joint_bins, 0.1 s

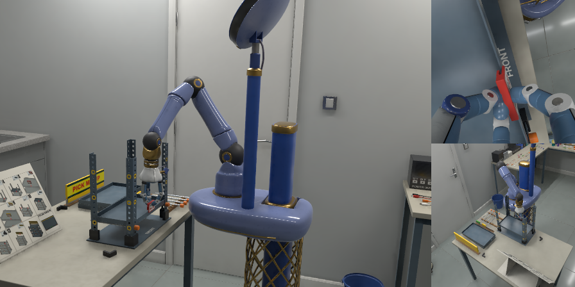R joints 8 30 62 125 -38 44 -55, 321 257 128, 1 3 -100, -70 71 1, 2, tips 0 -6 146, 10 10 145, -6 1 145. Torso joints 589. Base. Camera -501 1840 738, 32 -93 -20, -94 -33 3

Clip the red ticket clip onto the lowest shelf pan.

127 129 127 128 127 127 129 35 128 128 128 128 128 128 128 128 128 128 128 128 128
